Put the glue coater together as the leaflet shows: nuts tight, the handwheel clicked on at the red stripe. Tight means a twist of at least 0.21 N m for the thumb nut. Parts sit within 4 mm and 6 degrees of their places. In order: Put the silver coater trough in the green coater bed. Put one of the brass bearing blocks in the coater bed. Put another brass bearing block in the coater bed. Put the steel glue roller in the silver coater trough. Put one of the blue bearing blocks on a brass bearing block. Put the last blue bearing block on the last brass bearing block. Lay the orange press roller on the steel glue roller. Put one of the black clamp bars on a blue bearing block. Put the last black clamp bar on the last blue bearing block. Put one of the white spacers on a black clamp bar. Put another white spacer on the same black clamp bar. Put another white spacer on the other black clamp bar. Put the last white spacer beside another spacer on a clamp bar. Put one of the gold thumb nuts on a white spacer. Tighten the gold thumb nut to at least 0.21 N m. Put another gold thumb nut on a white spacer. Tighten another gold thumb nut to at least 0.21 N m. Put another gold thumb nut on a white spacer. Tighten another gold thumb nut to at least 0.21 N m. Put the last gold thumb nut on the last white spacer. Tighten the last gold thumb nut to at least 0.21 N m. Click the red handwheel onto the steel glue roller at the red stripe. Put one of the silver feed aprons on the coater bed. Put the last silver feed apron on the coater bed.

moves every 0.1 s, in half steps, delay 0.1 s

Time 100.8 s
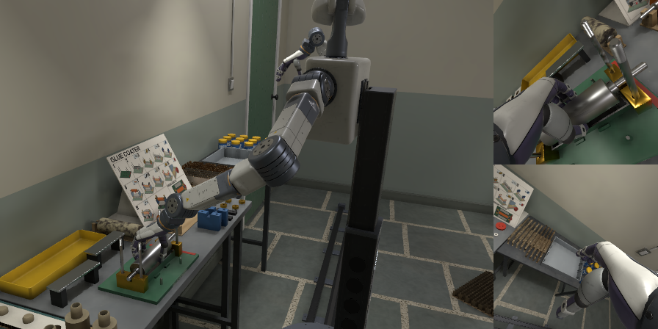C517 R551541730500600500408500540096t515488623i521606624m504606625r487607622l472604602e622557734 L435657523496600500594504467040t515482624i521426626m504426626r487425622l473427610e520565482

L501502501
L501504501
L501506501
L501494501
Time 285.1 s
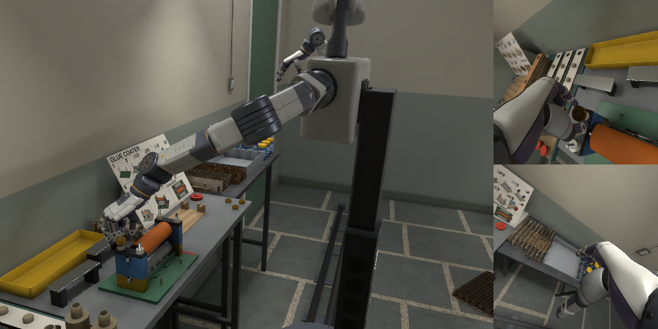C517 R551541730500600500408500540096t515488623i521606624m504606625r487607622l472604602e622557734 L420629499500600500589500545015t517474624i515433625m506456567r490458560l478459554e508541481

Lt497486497i502514497l500500501
L499500499t497487497i503513497
Lt496486497i504514496m500500501r500500501
Lt496485497i505514496
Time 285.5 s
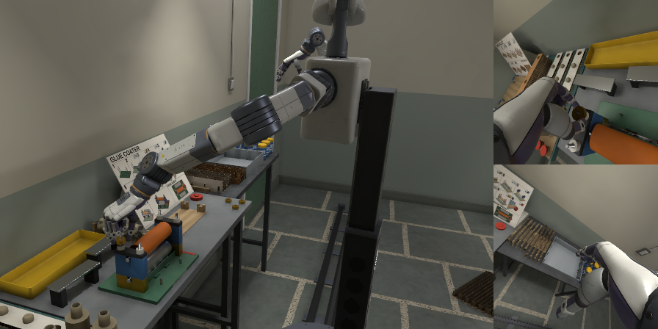C517 R551541730500600500408500540096t515488623i521606624m504606625r487607622l472604602e622557734 L420629499500600500589500545012t515473624i516435625m506455568r490458561l478459555e508541481

Lt496484497i504514496
Lt497483497i504515496
Lt498482497i503515496
Lt499482497i501516496
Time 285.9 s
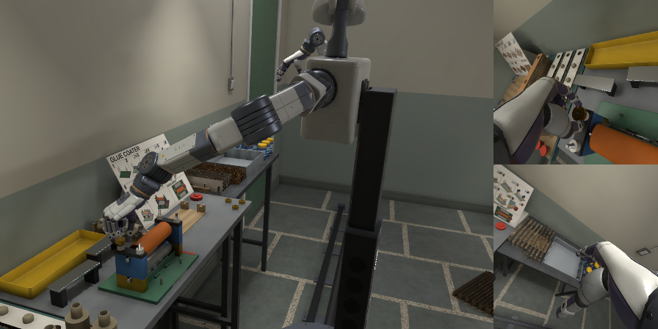C517 R551541730500600500408500540096t515488623i521606624m504606625r487607622l472604602e622557734 L420629499500600500589500545010t507471625i524437625m506455569r490458561l478459555e508541481

Lt502482497
L499502499t496496500i502502500
Lt495499500i504499500
Lt496501500i505498500
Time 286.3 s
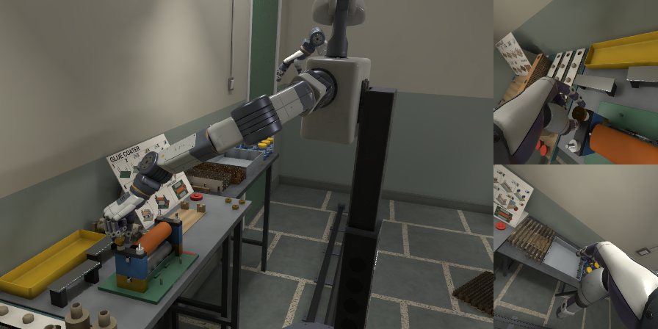C517 R551541731500600500408500540096t515488623i521606624m504606625r487607622l472604602e622557734 L419629499500600500589500545005t500468625i529440626m506455569r490458561l478459555e508541481

Lt501504499i500495499
Lt508508500i492492500
Lt515508500i485492500
Lt516506500i485495500
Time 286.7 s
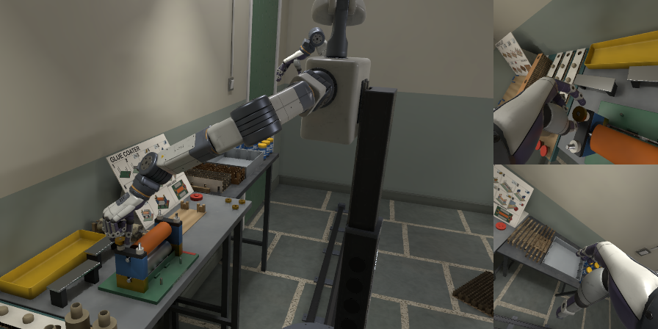C517 R551541730500600500408500540096t515488623i521606624m504606625r487607622l472604602e622557734 L419629499500600500589500545013t503473625i527434625m506455569r490458561l478459555e508541481

Lt511499499i491501499
Lt505492498i497509498
Lt501486497i501514497
Lt498485497i502514497
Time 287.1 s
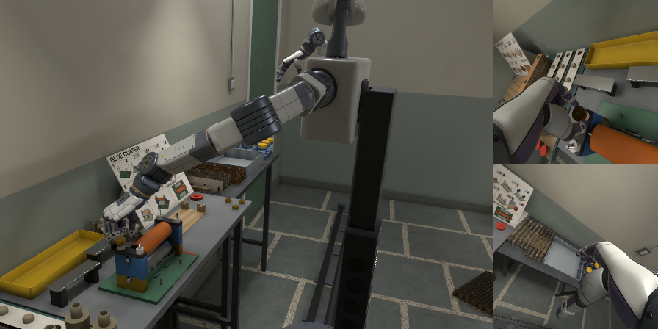C517 R551541730500600500408500540096t515488623i521606624m504606625r487607622l472604602e622557734 L419629499500600500589500545014t516474624i515434624m507455569r490458561l478459555e508541481

Li502513497
Lt497486497i503513497
Lt497485496i504514496
Lt496484496i505514496
Lt497483497i505515496
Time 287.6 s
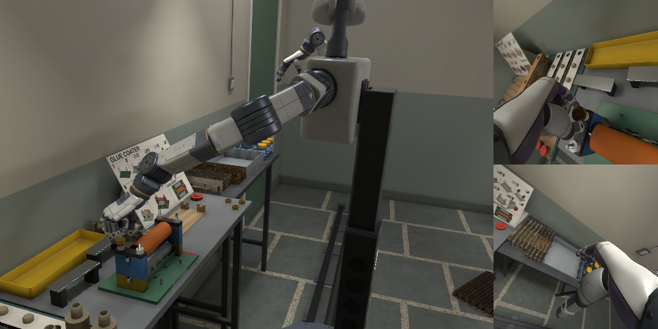C517 R551541730500600500408500540096t515488623i521606624m504606625r487607622l472604602e622557734 L419629499500600500589500545012t512473624i518436625m507455569r490458561l478459555e508541481

Lt498482497i504515496
Lt499481497i502515496
Lt501481497i500515496
Lt496495500i503503500
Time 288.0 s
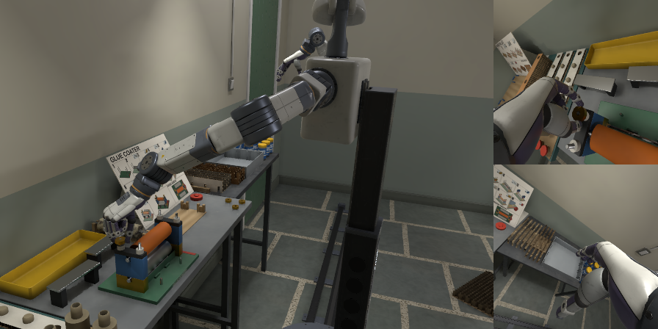C517 R551541730500600500408500540096t515488623i521606624m504606625r487607622l472604602e622557734 L420629499500600500589500545007t504470624i527439625m506455569r490458561l478459555e508541481

Lt496498500i503500500
Lt496501500i504498500
Lt499502500i502497500
Lt505506500i495493500
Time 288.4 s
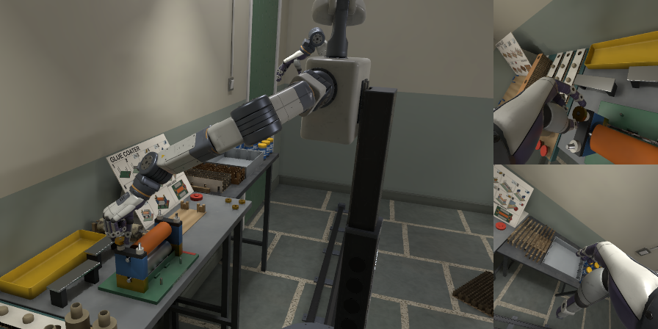C517 R551541730500600500408500540096t515488623i521606624m504606625r487607622l472604602e622557734 L419629499500600500589500545006t498468624i532439625m506455569r490458561l478459555e508541481

Lt513508500i488492500
Lt517507500i484494500
Lt514502499i489498499
Lt507495499i495506499
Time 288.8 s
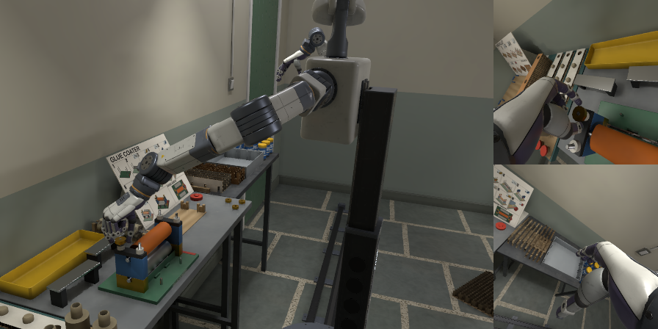C517 R551541730500600500408500540096t515488623i521606624m504606625r487607622l472604602e622557734 L419629499500600500589500545018t513476625i518431626m506455569r490458561l478459555e508541481

Lt502488498i500512498
Lt501484497i502515497
Lt498486497i502514497
Lt497486496i502513496
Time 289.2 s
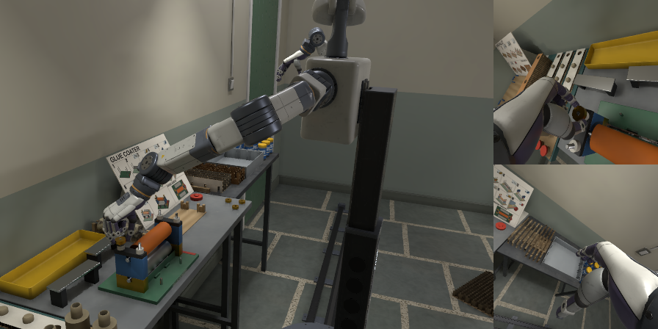C517 R551541730500600500408500540096t515488623i521606624m504606625r487607622l472604602e622557734 L420629499500600500589500545013t516473624i516435625m506455569r490458561l478459555e508541481

Lt497485496i503514496
Lt496484496i504514495
Lt496483497i504514496
Lt497482497i504515496
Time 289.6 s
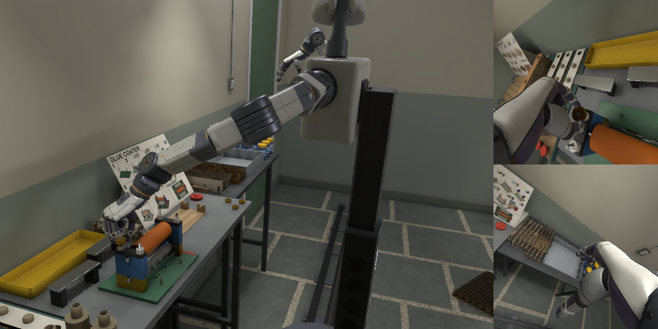C517 R551541730500600500408500540096t515488623i521606624m504606625r487607622l472604602e622557734 L419629499500600500589500545012t510473624i520436625m506455569r490458561l478459555e508541481

Lt498481497i503515496
Lt500481497i502516496
Lt502481497
Lt496497500i503502500
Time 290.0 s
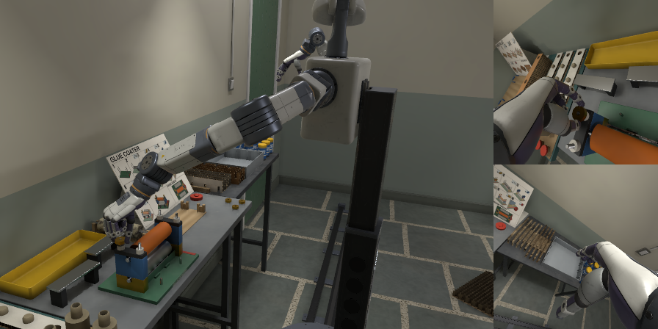C517 R551541730500600500408500540096t515488623i521606624m504606625r487607622l472604602e622557734 L420629499500600500589500545005t502468625i529441625m506455569r490458561l478459555e508541481

Lt496500500i504498500
Lt497502500i503497500
Lt502505500i498494500
Lt510508500i491492500
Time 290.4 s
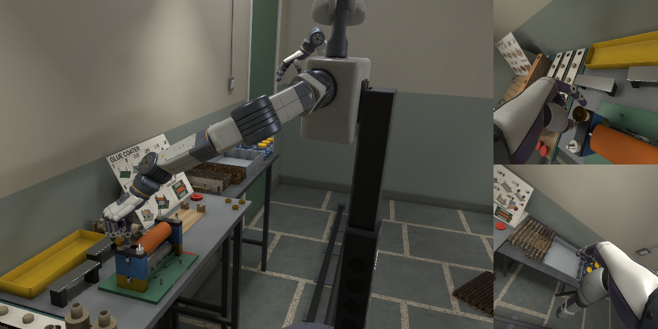C517 R551541730500600500408500540096t515488623i521606624m504606625r487607622l472604602e622557734 L419629499500600500589500545008t499469625i532437625m506455569r490458561l478459555e508541481

Lt516508500i485493500
Lt516505500i486496500
Lt510498499i492503499
Lt504490498i498510498
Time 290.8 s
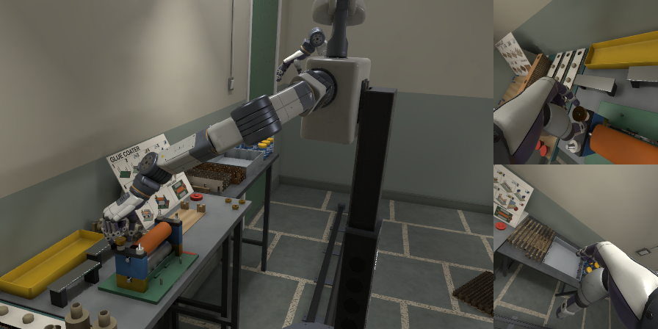C517 R551541730500600500408500540096t515488623i521606624m504606625r487607622l472604602e622557734 L419629499500600500589500545018t516476625i515431625m506455569r490458561l478459555e508541481

Lt501485497i501515497
Lt498485497i502514497
Lt497485497
Lt497485496i503514496
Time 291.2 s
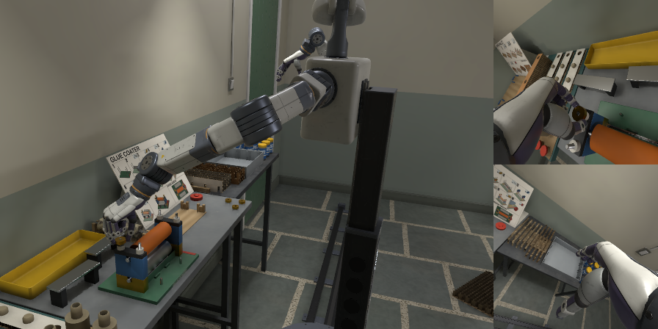C517 R551541730500600500408500540096t515488623i521606624m504606625r487607622l472604602e622557734 L419629499500600500589500545013t515474625i515435625m507455569r490458561l478459555e508541481

Lt496484496i504514496
Li505515495
Lt496482496i505515495
Lt498481497i504516496
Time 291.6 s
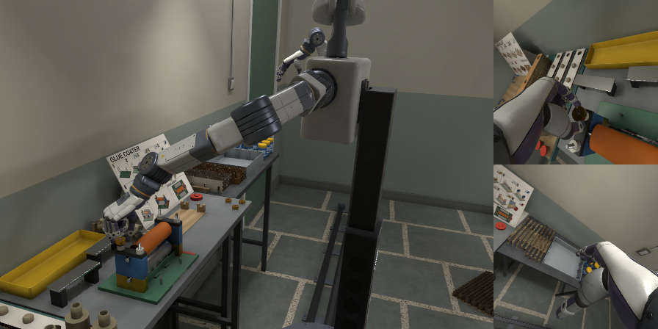C517 R551541730500600500408500540096t515488623i521606624m504606625r487607622l472604602e622557734 L419629499500600500589500545012t509473624i522436625m506455569r490458561l478459555e508541481

Lt499481497i502516496
Lt501481497i499516496
Lt496495500i502503500
Lt496499500i503500500
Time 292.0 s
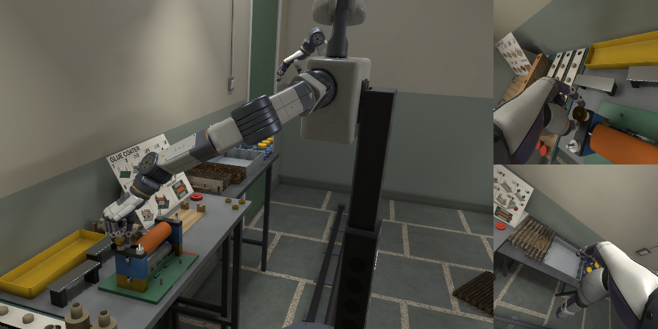C517 R551541730500600500408500540096t515488623i521606624m504606625r487607622l472604602e622557734 L419629499500600500589500545005t501468624i529440626m506455569r490458561l478459555e508541481

L500502500t496501500i504498500
Lt500503499i501496499
Lt507507500i494493500
Lt515508500i487492500
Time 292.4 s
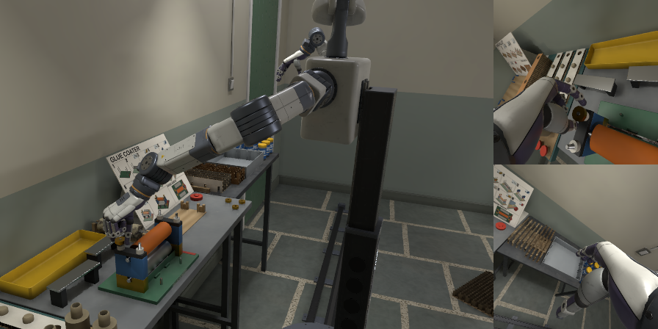C517 R551541730500600500408500540096t515488623i521606624m504606625r487607622l472604602e622557734 L419629499500600500589500545010t500470624i530436625m506455569r490458561l478459555e508541481

Lt517507500i485494500
Lt512501499i489499499
Lt506493499i496507499
Lt501486498i500514498
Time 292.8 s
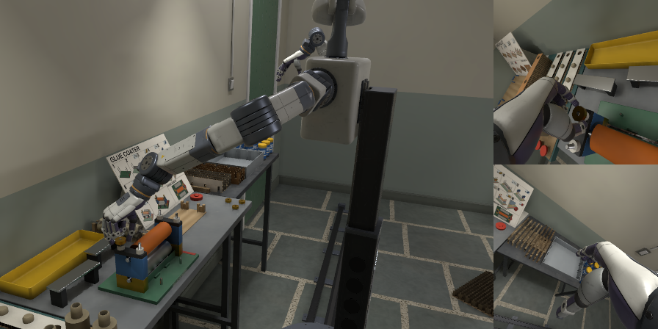C517 R551541730500600500408500540096t515488623i521606624m504606625r487607622l472604602e622557734 L419630499500600500589500545016t516475624i515433625m507455569r490458561l478459555e508541481

Lt501484497i502515497
Lt498486497
Lt497486496i503514496
Lt497485497i504514496
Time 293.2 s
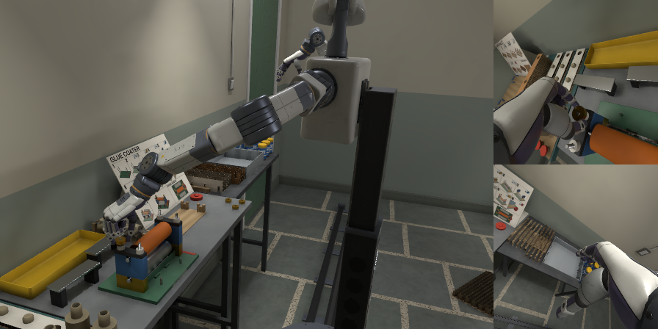C517 R551541730500600500408500540096t515488623i521606624m504606625r487607622l472604602e622557734 L419629499500600500589500545013t515473624i516435625m507455569r490458561l478459555e508541481

Lt496484496i505514495
Lt496483497i505515496
Lt497482497i504515496
Lt499481497i502516496
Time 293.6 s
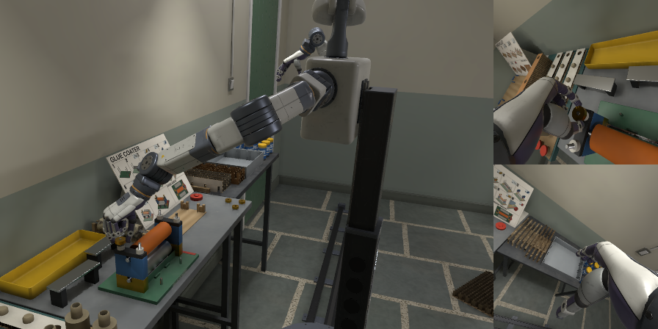C517 R551541730500600500408500540096t515488623i521606624m504606625r487607622l472604602e622557734 L420629499500600500589500545011t507472625i524437625m506455569r490458561l478459555e508541481

Lt501481497i500516496
hold
Lt496498500i503501500
Lt495501500i504498500
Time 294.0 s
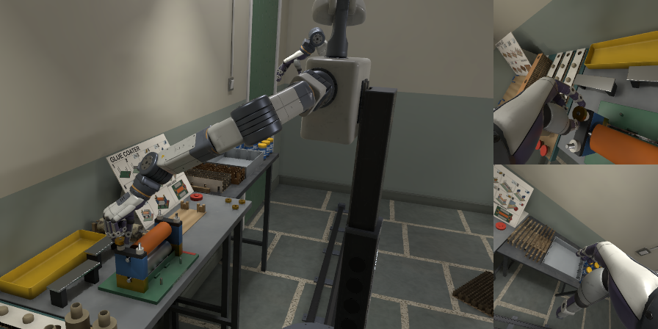C517 R551541730500600500408500540096t515488623i521606624m504606625r487607622l472604602e622557734 L420629499500600500589500545005t501468624i530440626m506455569r490458561l478459555e508541481

Lt497502500
Lt503505499i497494499
Lt511508500i489492500
Lt517508500i484493500
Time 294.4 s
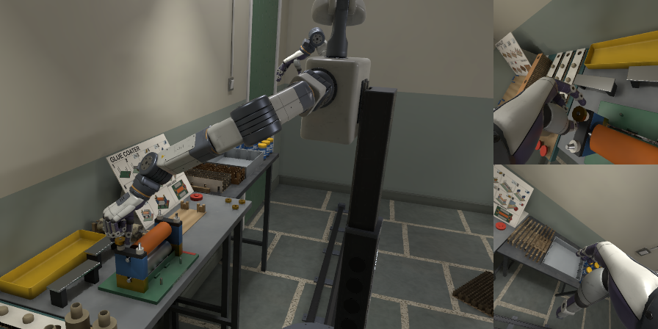C517 R551541730500600500408500540096t515488623i521606624m504606625r487607622l472604602e622557734 L419630499500600500589500545012t502472624i527434625m506455569r490458561l478459555e508541481

Lt515504500i487497500
Lt509496499i494504499
Lt503489498i499511498
Lt501484497i502515497
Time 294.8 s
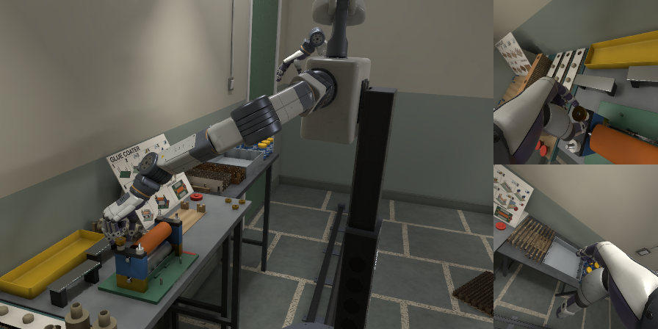C517 R551541730500600500408500540096t515488623i521606624m504606625r487607622l472604602e622557734 L420630499500600500589500545015t517474624i515434625m507455569r490458561l478459555e508541481

Lt498485497i502514497
hold
Lt497485496i503514496
Lt496484496i504514495
Lt496483496i505515495
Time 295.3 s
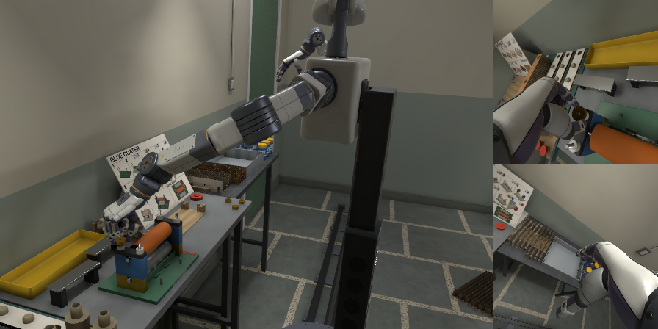C517 R551541730500600500408500540096t515488623i521606624m504606625r487607622l472604602e622557734 L419629499500600500589500545013t514473624i517435625m507455569r490458561l478459555e508541481

Lt496482497i504515496
Lt498481497i503516496
Lt500481497i502516496
Lt502481497i500516495
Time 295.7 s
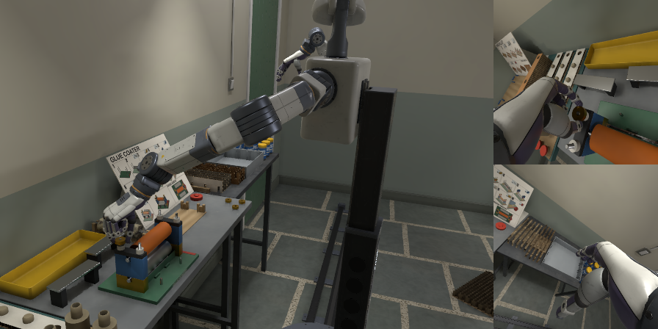C517 R551541730500600500408500540096t515488623i521606624m504606625r487607622l472604602e622557734 L420629499500600500589500545009t505471625i526438626m506455569r490458561l478459555e508541481

Lt496496500i503503500
Lt495499500i503499500
Lt496501500i503498500
Lt501504499i499495499
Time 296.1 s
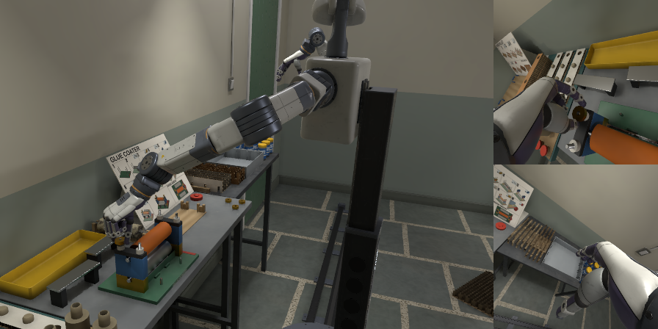C517 R551541730500600500408500540096t515488623i521606624m504606625r487607622l472604602e622557734 L419629499500600500589500545005t498468625i531440625m506455569r490458561l478459555e508541481

Lt509507500i492492500
Lt516508500i486492500
Lt516506500i485495500
Lt511500499i491501499
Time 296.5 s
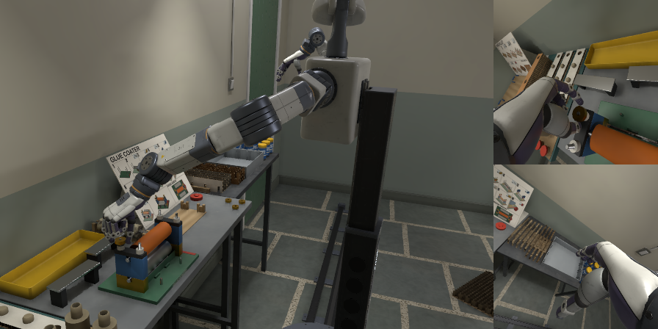C517 R551541730500600500408500540096t515488623i521606624m504606625r487607622l472604602e622557734 L419629499500600500589500545017t510475625i521431625m506455569r490458561l478459555e508541481

Lt505492498i497509498
Lt502485497i501515497
Lt498485497i502515497
Lt498485497
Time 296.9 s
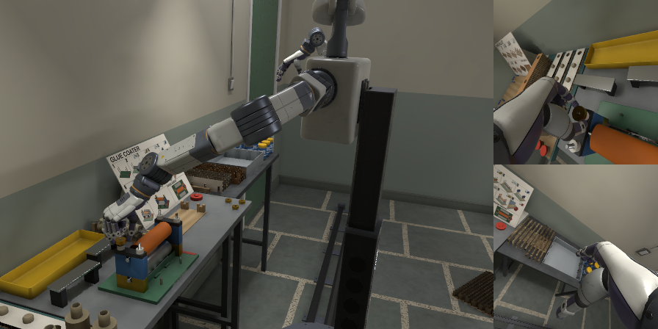C517 R551541730500600500408500540096t515488623i521606624m504606625r487607622l472604602e622557734 L420630499500600500589500545014t516474624i515434625m507455569r490458561l478459555e508541481

Lt497485497i503514497
Li504514496
Lt497484497i505515496
Lt497482496i505515495
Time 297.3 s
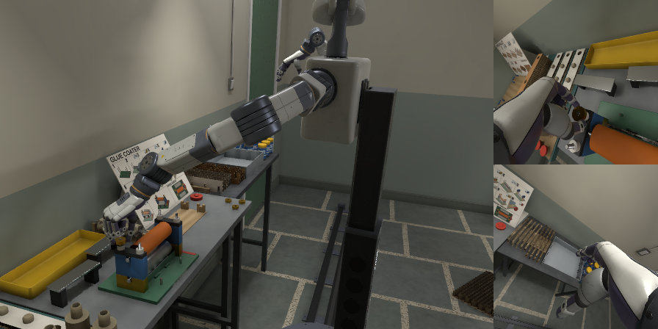C517 R551541730500600500408500540096t515488623i521606624m504606625r487607622l472604602e622557734 L419629499500600500589500545013t513474625i518435625m507455569r490458561l478459555e508541481

Lt497481497i504516496
Lt498481497i502516496
Lt501481497i500516496
Lt496495499i503504499
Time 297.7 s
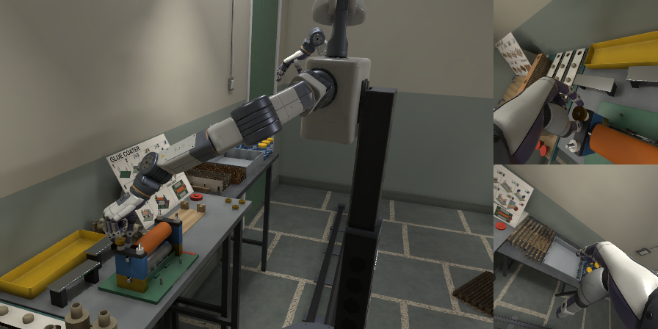C517 R551541731500600500408500540096t515488623i521606624m504606625r487607622l472604602e622557734 L420629499500600500589500545008t504470625i527439626m506455569r490458561l478459555e508541481

Lt496498500i503501500
Lt496500500i504498500
Lt499501500i502497500
Lt505506500i495493500
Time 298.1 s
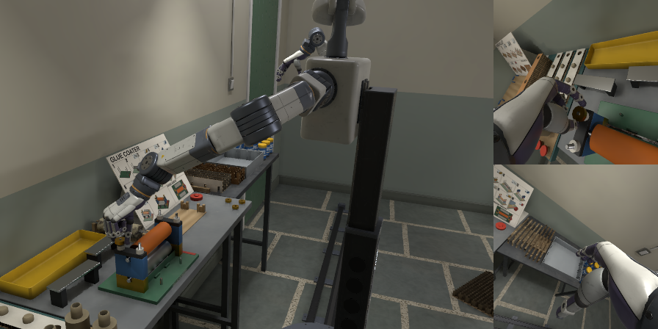C517 R551541730500600500408500540096t515488623i521606624m504606625r487607622l472604602e622557734 L419629499500600500589500545006t498468624i532439626m506455569r490458561l478459555e508541481

Lt513508500i488492500
Lt517507500i484494500
Lt513502499i488499499
Lt507495499i495506499
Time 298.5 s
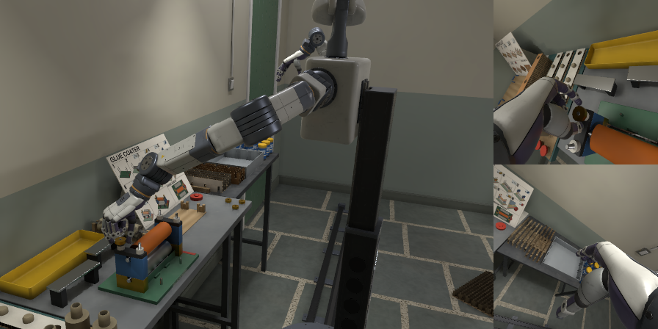C517 R551541730500600500408500540096t515488623i521606624m504606625r487607622l472604602e622557734 L419629499500600500589500545018t513476625i518431626m506455569r490458561l478459555e508541481

Lt502487498i500512498
Lt501484497i502515497
Lt498486497
Lt497486496i503514496
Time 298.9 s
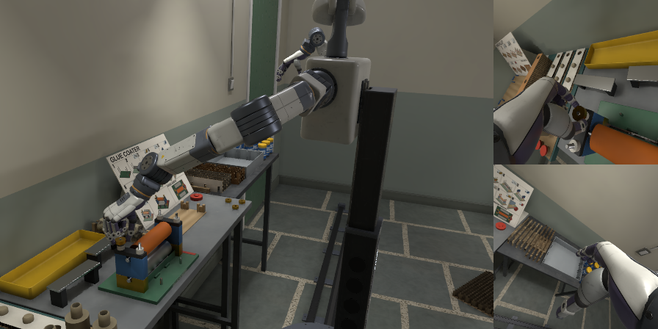C517 R551541730500600500408500540096t515488623i521606624m504606625r487607622l472604602e622557734 L420629499500600500589500545013t517473625i515435625m507455569r490458561l478459555e508541481

Lt496485496
Lt496484496i504514495
Lt497483497i505515496
Lt498482497i505515496
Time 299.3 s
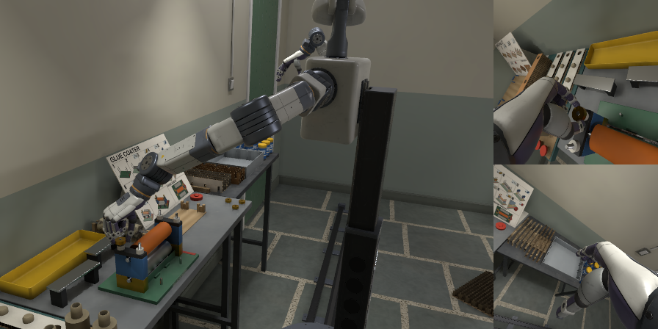C517 R551541730500600500408500540096t515488623i521606624m504606625r487607622l472604602e622557734 L419630499500600500589500545012t510473624i519436625m506455569r490458561l478459555e508541481

Lt500482497i503515496
Lt501482497i500515496
Li498515496
Lt497497500i503501500
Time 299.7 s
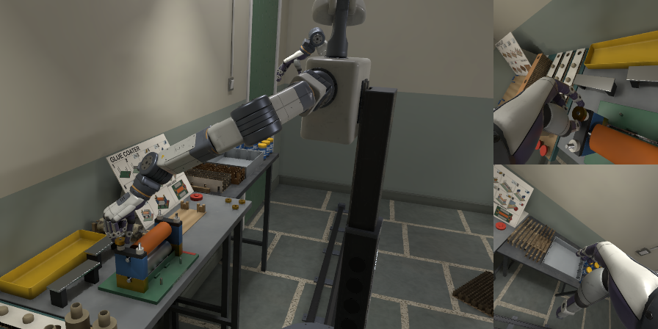C517 R551541730500600500408500540096t515488623i521606624m504606625r487607622l472604602e622557734 L420629499500600500589500545005t503468624i528440625m506455569r490458561l478459555e508541481

Lt495500500i504498500
Lt496502500i503496500
L500502500t502505500i499494500
Lt510508500i491492500
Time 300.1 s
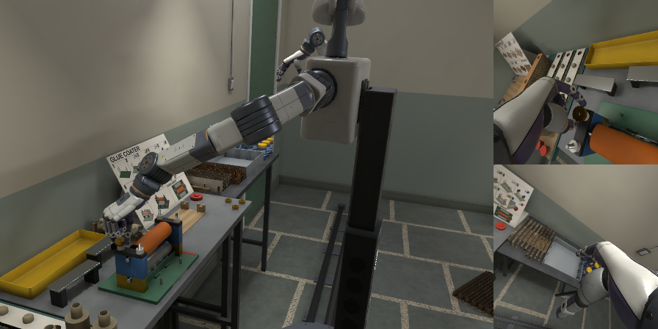C517 R551541730500600500408500540096t515488623i521606624m504606625r487607622l472604602e622557734 L419629499500600500589500545007t498468624i532438625m506455569r490458561l478459555e508541481

Lt516508500i485493500
Lt516505500i486496500
Lt510498499i492503499
Lt504490498i498510498
